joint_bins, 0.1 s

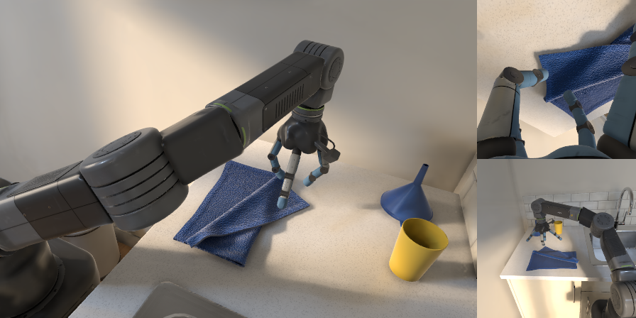R joints -96 -62 -93 66 117 -99 71, 418 -416 988, 0 0 -100, -4 100 0, 40, tips 0 -28 147, 114 0 129, 0 28 147, -114 0 129. Camera -148 -508 1414, 76 31 -57, 41 -91 5

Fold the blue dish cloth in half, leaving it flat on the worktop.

129 124 127 130 124 132 119 68 128 128 128 128 128 128 128 128 128 128 128 128
